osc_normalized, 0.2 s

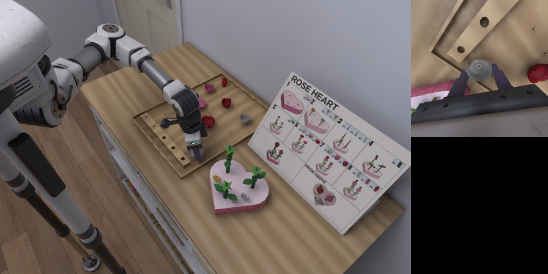R 527 -269 42, 9 -10 -99, 79 61 1, 54. Base. Camera 3 -637 858, 55 35 -76, 54 -84 0

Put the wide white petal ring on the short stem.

[-0.037, -0.024, 0.157, 0.000, 0.000, 0.084, 0.20, 0.000, 0.000, 0.000]
